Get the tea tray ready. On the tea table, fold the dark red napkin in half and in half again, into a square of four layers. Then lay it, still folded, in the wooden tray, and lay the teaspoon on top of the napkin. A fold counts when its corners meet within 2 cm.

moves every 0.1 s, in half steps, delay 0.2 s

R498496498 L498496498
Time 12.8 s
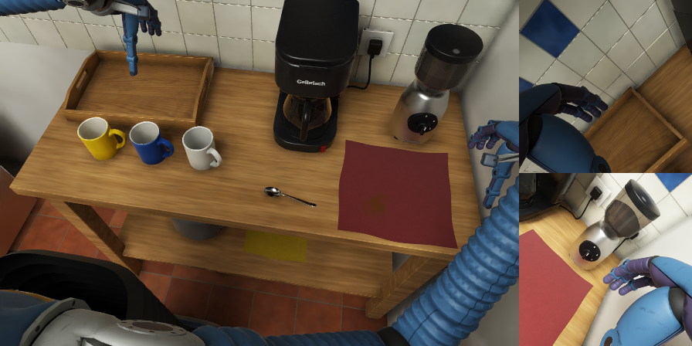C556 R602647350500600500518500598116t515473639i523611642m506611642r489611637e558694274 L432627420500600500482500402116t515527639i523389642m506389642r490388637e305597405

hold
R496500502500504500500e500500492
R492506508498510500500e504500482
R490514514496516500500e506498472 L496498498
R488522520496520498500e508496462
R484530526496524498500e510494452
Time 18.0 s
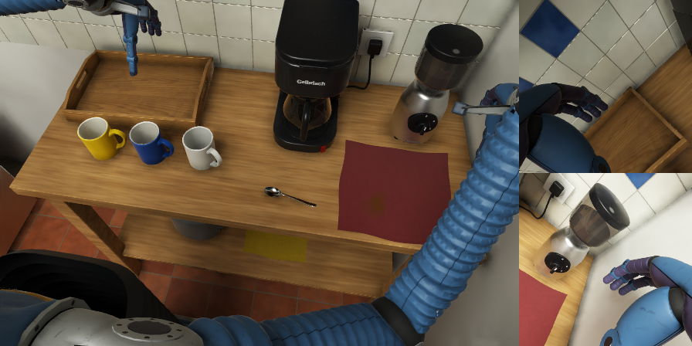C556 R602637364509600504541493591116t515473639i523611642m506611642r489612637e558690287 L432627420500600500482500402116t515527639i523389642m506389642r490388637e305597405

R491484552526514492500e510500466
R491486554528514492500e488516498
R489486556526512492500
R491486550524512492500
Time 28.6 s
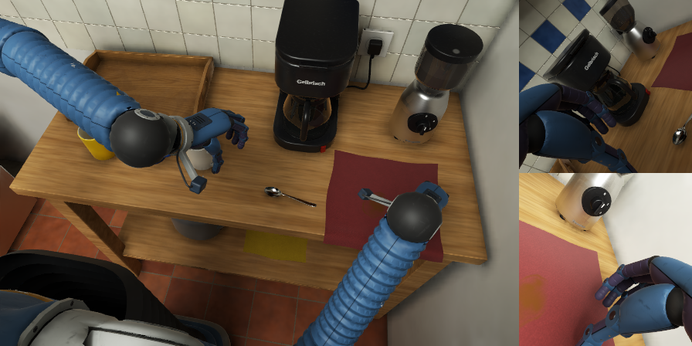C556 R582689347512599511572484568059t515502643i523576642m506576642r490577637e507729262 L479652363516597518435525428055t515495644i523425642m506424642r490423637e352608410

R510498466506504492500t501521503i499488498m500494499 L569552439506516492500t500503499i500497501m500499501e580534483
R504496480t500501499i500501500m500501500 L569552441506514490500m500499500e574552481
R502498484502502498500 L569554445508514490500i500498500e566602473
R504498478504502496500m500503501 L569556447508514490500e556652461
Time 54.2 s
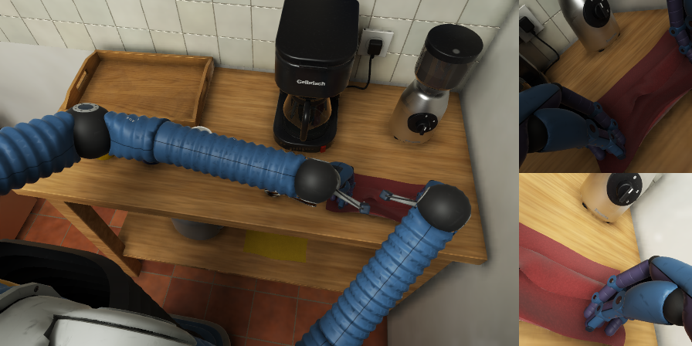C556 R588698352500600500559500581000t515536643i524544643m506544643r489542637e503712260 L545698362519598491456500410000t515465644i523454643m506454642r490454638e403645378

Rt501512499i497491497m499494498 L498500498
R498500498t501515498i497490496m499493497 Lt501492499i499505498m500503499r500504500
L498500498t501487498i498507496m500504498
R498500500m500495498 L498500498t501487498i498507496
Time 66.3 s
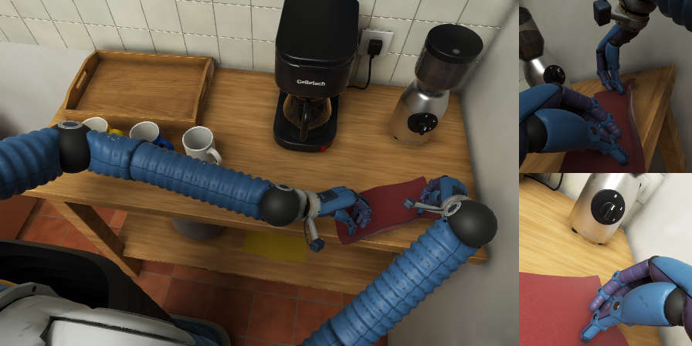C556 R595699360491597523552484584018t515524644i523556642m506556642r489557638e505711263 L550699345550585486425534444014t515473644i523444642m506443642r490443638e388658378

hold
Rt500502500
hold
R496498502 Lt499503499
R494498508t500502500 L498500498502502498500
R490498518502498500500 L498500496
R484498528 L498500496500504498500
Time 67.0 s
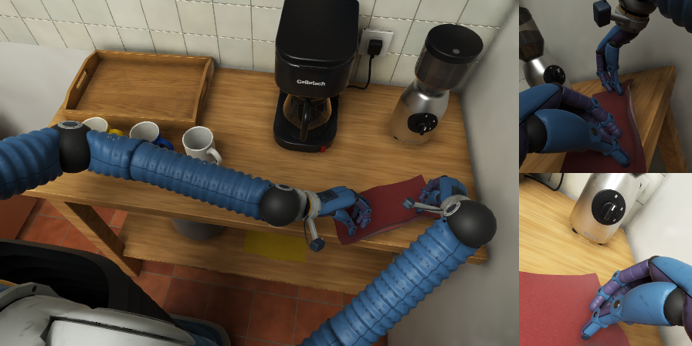C556 R595699360491597523552484584015t515526644i523556642m506556642r489557638e504711263 L550698345550585486425534443016t515475644i523444642m506443642r490443638e388658378

R480496534504498502500 L498500494500504498500
R478494536504498502500
R476492536504498502500 L498500494t499504500
R474490534504496502500
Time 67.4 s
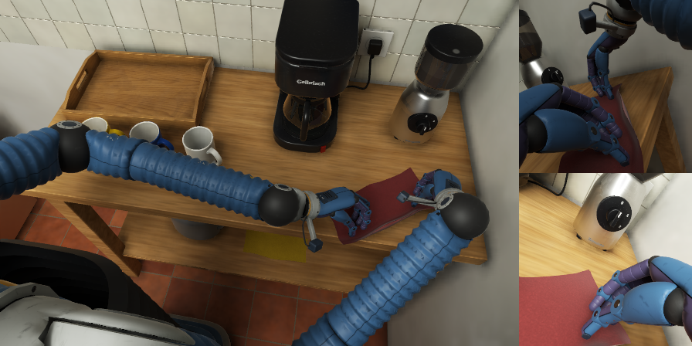C556 R592699366490596524551484584014t515527644i523556642m506556642r489557638e504711266 L550699345551585485424535446015t515473644i523443642m506443642r490443638e387658378

R472492532504496502500t500499500 L500500494
R468496532504494502500
R466500532504494502500 L498500494t499505500
R466500530504492502500
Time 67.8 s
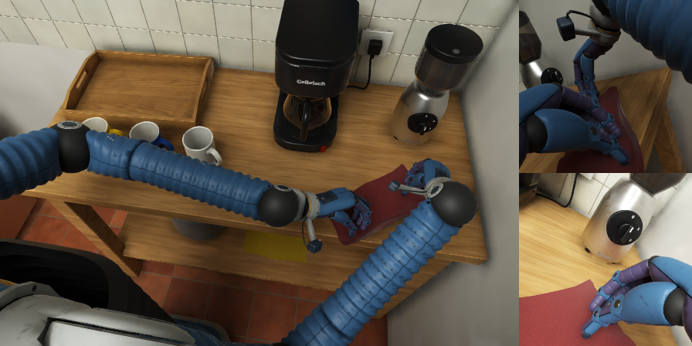C556 R587698373488596527549482585014t515527644i523556642m506556642r489557638e502711270 L550699344551585485424536446014t515473644i523444642m506443642r490443638e387658378

R466500528504492502500 L498500494t499505499
R464500526504490502500
R462498522504488504500
R464494518504488504500 L498500496
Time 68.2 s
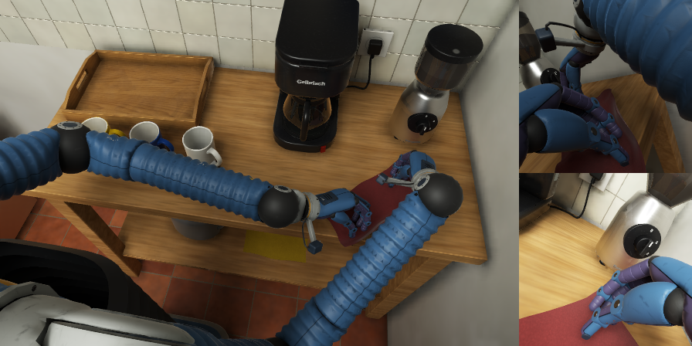C556 R580699380485595528545481587015t515527644i523556642m506556642r489557638e500712272 L550699344551585485424536446015t515473644i523444642m506443642r490443638e388659377

R468492514502490502500 L498500496500498498500
R476492510502492502500
R486494506 L498500496500498500500t500506500
hold
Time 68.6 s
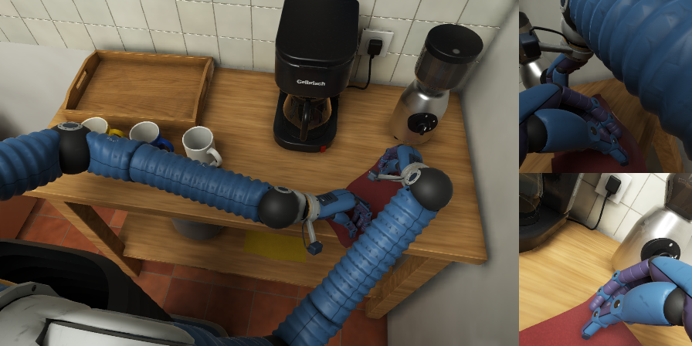C556 R573698384481594529538480590015t515527644i523556642m506556642r489557638e499712273 L550699343551585485424536446014t514473644i523444642m506443642r490443638e388659377

R496496498
hold
hold
R504486496 L498494496t499507499i500498500m500498500r500499500e504510492
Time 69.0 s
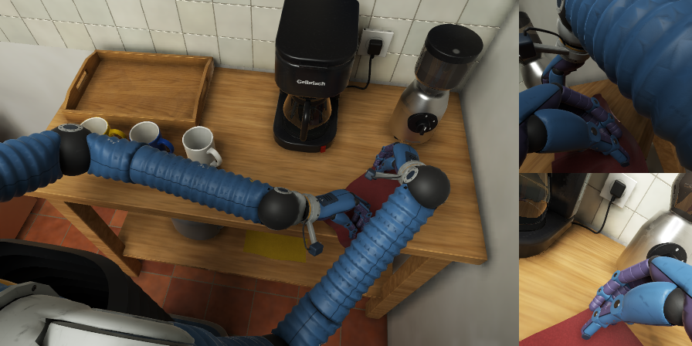C556 R572698385480594529537480591015t515527644i523556642m506556642r489557638e499712274 L550698343551585485425536445015t515474644i523444642m506443642r490443638e388660377

R510478492500502500500 L498488498t499511499i500495500m500495500r500495500e502514490
R522468478496508500500 L498480500t499514499i500492500m500492500r500492500e504512490
R532462460490516498500 L500474504500500502500t500517498i500490500m500490500r500490500e508504494
R539464446486524498500 L502474506500500506500t500510499i500490500m500489500r500489500e514490500
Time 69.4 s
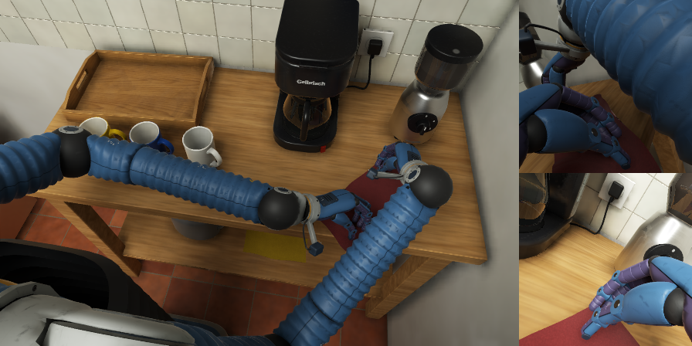C556 R573697385480594529537480591015t515527644i523556642m506556642r489557638e500712274 L550698343551585485425536445021t515478644i523441642m506441642r489441638e387661376

R537474438484528498500 L502478508500500508500t500507499i500489500m500489500r500489500e518478506
R535480436484530498500 L504482512500498506500t500507499i500489500m500490500r500489500e520472510
R533482434484530498500 L504488512500498506500t500510499i500489500m500490500r500490500e520474508
R533486436484530498500 L504492510500500508500t500511499i500490500m500490500r500490500
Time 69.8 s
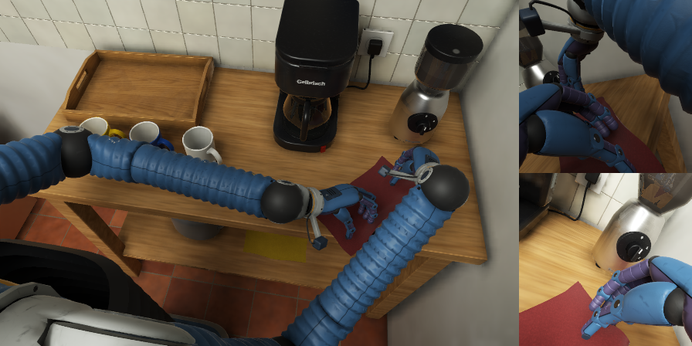C556 R581691374485596524551487585015t515527644i523556642m506556642r489557638e504711272 L551694344548587485423533445048t514490644i523428643m506428642r489427638e389660376

R533484436482530496500 L504488510500500508500t500511498i500490500m500489500r500490500
R531488434482530496500 L504492510500498508500t500511499i500490500m500489500r500489500
R527490430484530496500 L502494510500498508500t500510501i500489500m500489500r500489500
R519494424484530494500 L502494512500500508500t501508500i500489500m500490500r500489500
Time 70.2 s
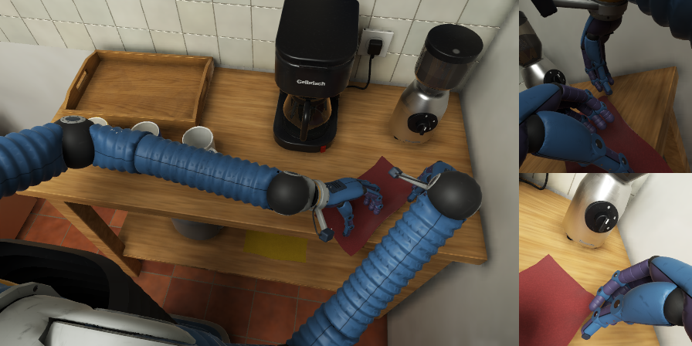C556 R588688361490598515568495573015t515527644i523556642m506556642r489557638e506710268 L552693347543589485422529444074t514503643i523414643m506414642r489414638e392654378

R509500418484530490500 L502496512500500508500t500512498i500489500m500490500r500490500
R493510414484526486500 L504498510500500508500m500493500r500493500
R477518410486520482500 L504496510500498506500
R463526412490516478500 L504494510500498506500
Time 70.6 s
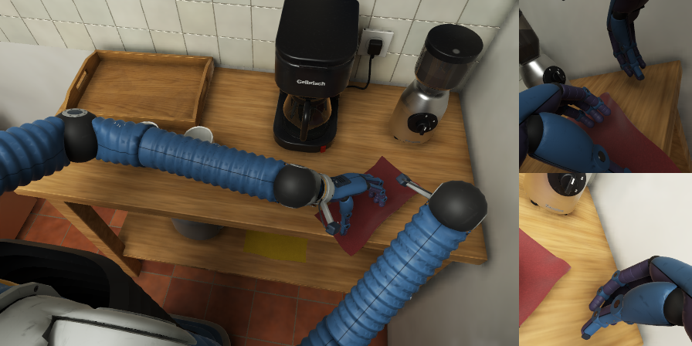C556 R593688345497600506582500557015t515527644i523556642m506556642r489557638e506711261 L553692350538591485421524444100t515515642i523399643m506400642r489399638e394650380

R457532414492512476500 L504496510500500508500
R453542420492508478500 L504498510500500508500t501500500
R453550428494506480500 L504498512500498508500
R459564442498504480500e409494393 L504498512500498508500
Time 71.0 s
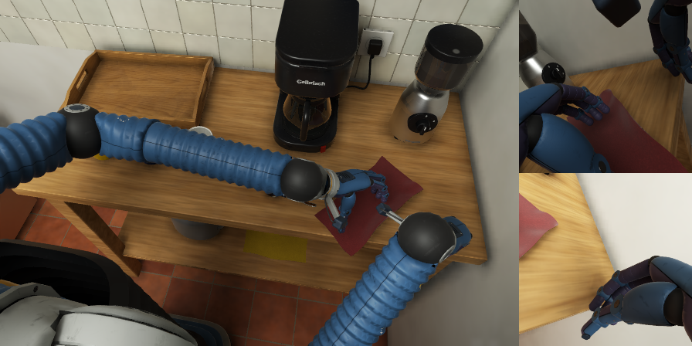C556 R587694326512599498588491546015t515527644i523556642m506556642r489557638e492714244 L554693352533593485420520443110t514521641i523396643m506396642r489396638e397647380

R464578458500500482500e449472359 L504496512500500508500
R470590476502494486500e498452342 L504496510500500508500
R476596490506490490500e528440352 L504498510500500508500
R480598500508488492500e545438372 L504498510500498508500
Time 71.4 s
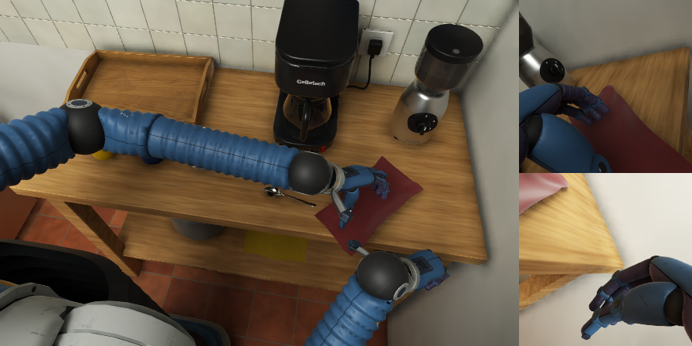C556 R580707314525597495587479544015t515527644i523556642m506556642r489557638e474713220 L555693355528595485420515442110t515521641i523396643m506396642r489396638e400644380

R482596504508488492500e557436395 L504496512500498506500e520480498
R482596504508488492500e539452426 L504496512500500506500
R480596504508486492500e498478462 L504496512500500508500
R480598504508488492500e490488478 L502498510500498508500
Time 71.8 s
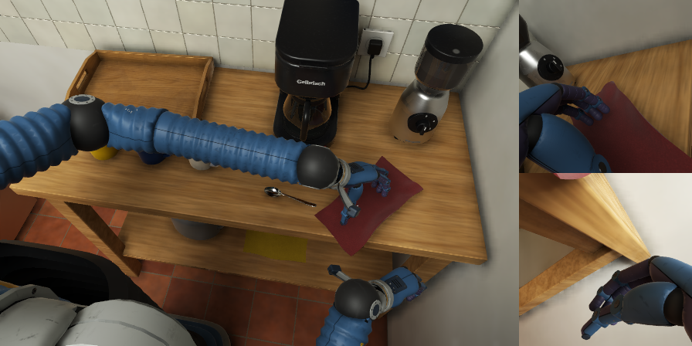C556 R576728314532595501582471549015t515527644i523556642m506556642r489557638e481700193 L556693357523596485419510442110t515521641i523396643m506396642r489396638e403640380

R480596502508488492500e496490484 L502496510500498506500
R484590502506488492500e498494490 L502496508500500506500
R484582502506490494500e504496496 L502498506500500506500
R488558502504492496500e504498500 L502498502
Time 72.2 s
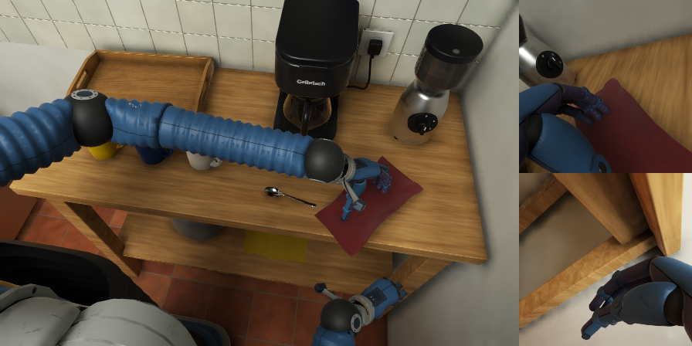C556 R573748315538592508576464555015t515527644i523556642m506556642r489557638e481696187 L557693360518597485419506441110t515521641i523396643m506396642r489396638e406637380

R492534500504494498500e498502504 L500496502
R496514500e496504504
Re500504504 L496496500500500500500
hold
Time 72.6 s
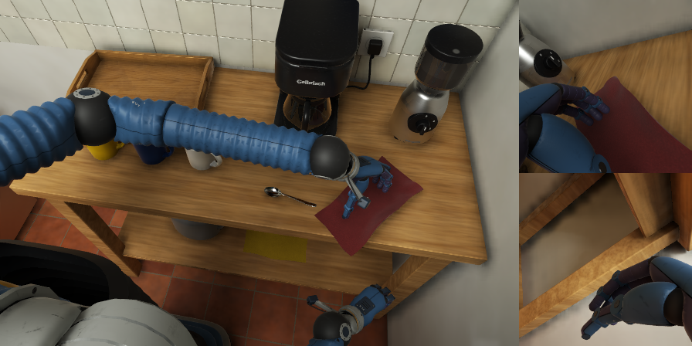C556 R570762316540591513571460558015t515527644i523556642m506556642r489557638e480696186 L558694361515598485419503441110t515521641i523396643m506396642r489396638e408635379

hold
L498500498
L498504498
L498510498500498502500e510516486
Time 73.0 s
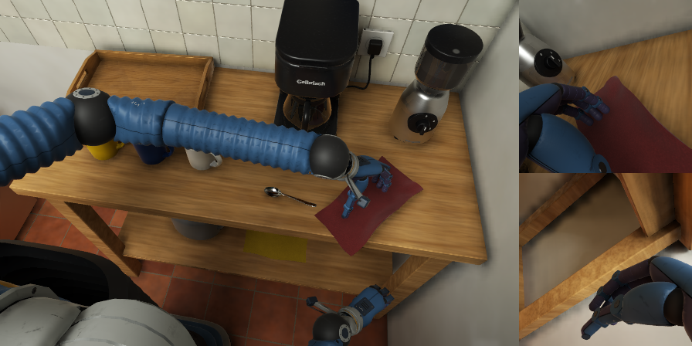C556 R570763316540591514571460558015t515527644i523556642m506556642r489557638e479697186 L557694361515598485419503441110t515521641i523396643m506396642r489396638e408636379

L500516498e510526480
L500518498e508534476
L498514500e506534478
L498510500500498502500
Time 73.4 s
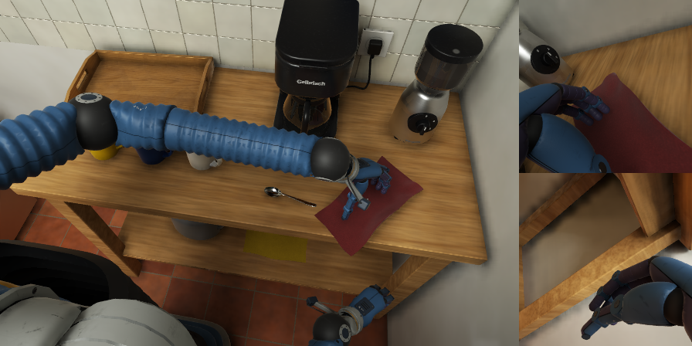C556 R570763316540591514571460558015t515527644i523556642m506556642r489557638e479697186 L557697361514598485420502441110t515521641i523396643m506396642r489396638e408639378

L498506500
L498500498500500500500
hold
hold
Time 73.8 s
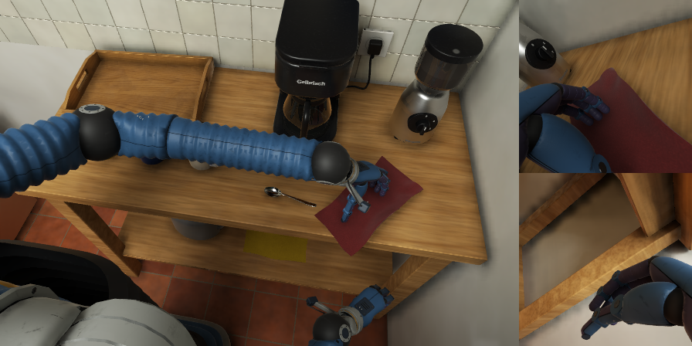C556 R570763316540591514571460558015t515527644i523556642m506556642r489557638e479697186 L558700361513598485420501440110t515521641i523396643m506396642r489396638e409643375

hold
L498498498
L498500498
L498502498
L498504498
L498502498m499499500
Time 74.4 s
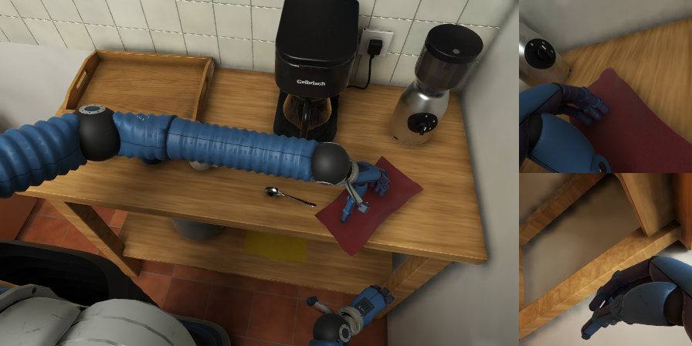C556 R570763316540591514571460558015t515527644i523556642m506556642r489557638e479697186 L558700361513598485420502440110t515521641i523396643m506396642r489396638e408643375

hold
hold
L496502498498498500500
L494502498498494500500m500499501
L490502500498490502500t500499500
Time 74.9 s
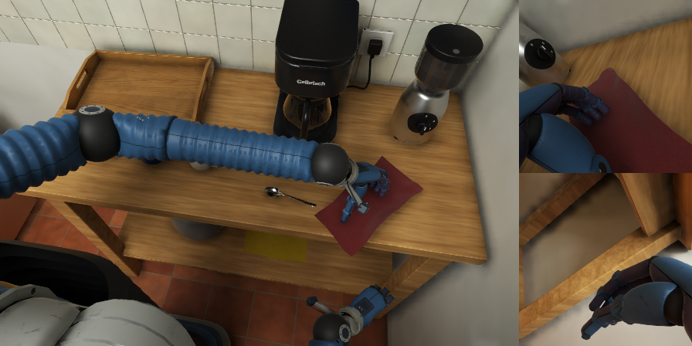C556 R570763316540591514571460558015t515527644i523556642m506556642r489557638e479697186 L558700361514598485420502440110t515521641i523396643m506396641r489396638e408643375

L486502502500484502500m499500501
L484502504500478502500m498501501
L482502502498476502500t499500500
L482502502498476502500t499501500m498502501
